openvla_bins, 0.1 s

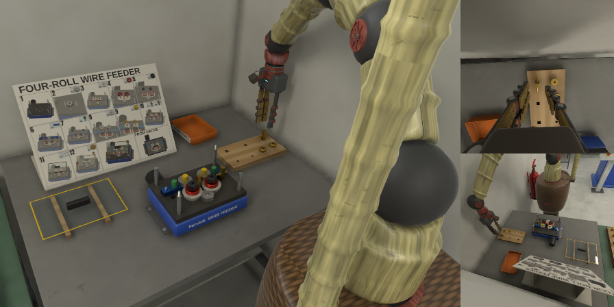R 126 -119 1287, -9 83 56, 57 50 -66, 36. Base. Camera 726, 8 -82 -57

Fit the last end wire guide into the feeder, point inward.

128 128 128 128 128 128 70 128 128 128
